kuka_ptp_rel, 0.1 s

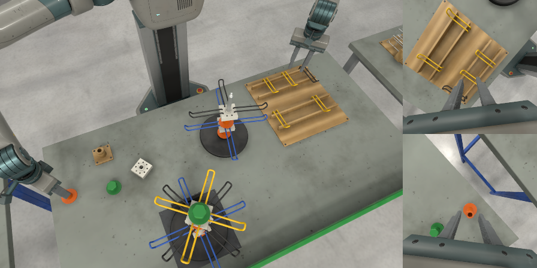R joints 100 71 -119 85 -85 71 -116, 558 -602 77, 0 0 -100, -78 -62 0, 52. L joints 90 78 -98 127 -95 83 5, 436 416 124, -1 -1 -100, -70 -71 1, 38. Torso joints 720. Base. Camera 975 -266 944, -43 20 -88, 40 92 1

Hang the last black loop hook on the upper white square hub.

R: PTP_REL {A1 -0.25, A2 -0.08, A3 -0.06, A4 -0.10, A5 0.00, A6 -0.30, A7 -0.02}
L: PTP_REL {A1 -1.09, A2 1.58, A3 -1.35, A4 -2.00, A5 -1.13, A6 -2.26, A7 5.02}
SET_torso({t1 2.3})
